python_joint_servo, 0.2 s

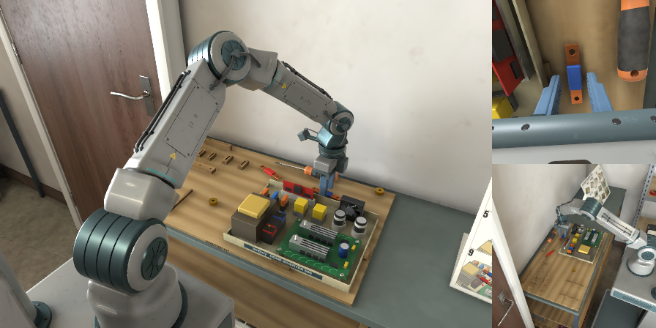R joints -12 56 -36 85 39 52 54, 641 -108 36, 0 0 -100, 100 -1 0, 32. Torso joints 555. Base. Camera -158 -390 702, 67 47 -57, 56 -83 -2
arm.servo_j([-0.209, 0.980, -0.633, 1.480, 0.676, 0.903, 0.942])
arm.gripper.move(0.032)
torso.move(0.555)
base.move(0.000, 0.000, 0.000)

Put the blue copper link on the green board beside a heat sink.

arm.servo_j([-0.203, 0.998, -0.623, 1.476, 0.683, 0.887, 0.938])
